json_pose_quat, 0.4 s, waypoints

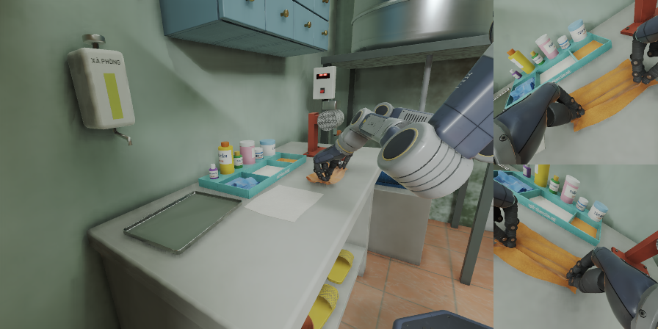R 491 -203 19, 6 19 -98, 100 0 6, 0, tips 15 41 126, 26 49 125, 6 52 125, -10 43 56, -22 42 51. L 494 -42 19, 4 -19 -98, -100 6 -5, 0, tips 15 -49 124, 25 -47 125, 5 -51 124, -10 -43 56, -22 -41 51. Base. Camera 250 731 312, 58 -76 -29, -81 -59 -5
{"right": {"position": [0.491, -0.203, 0.019], "rotation": [0.047, -0.701, -0.707, -0.087], "gripper": 0.000, "thumb": [0.015, 0.041, 0.126], "index": [0.026, 0.049, 0.125], "middle": [0.006, 0.052, 0.125], "ring": [-0.010, 0.043, 0.056], "little": [-0.022, 0.042, 0.051]}, "left": {"position": [0.494, -0.042, 0.019], "rotation": [0.052, 0.680, -0.727, 0.083], "gripper": 0.000, "thumb": [0.015, -0.049, 0.124], "index": [0.025, -0.047, 0.125], "middle": [0.005, -0.051, 0.124], "ring": [-0.010, -0.043, 0.056], "little": [-0.022, -0.041, 0.051]}, "base": [0.000, 0.000, 0.000]}

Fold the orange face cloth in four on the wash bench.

{"right": {"position": [0.493, -0.203, 0.020], "thumb": [0.017, 0.065, 0.116], "index": [0.020, 0.037, 0.120], "middle": [0.005, 0.043, 0.121], "ring": [-0.010, 0.044, 0.056], "little": [-0.021, 0.042, 0.051]}, "left": {"position": [0.495, -0.042, 0.022], "rotation": [0.051, 0.681, -0.726, 0.082], "thumb": [0.017, -0.066, 0.116], "index": [0.021, -0.038, 0.121], "middle": [0.005, -0.044, 0.120], "ring": [-0.011, -0.043, 0.055], "little": [-0.021, -0.041, 0.051]}}
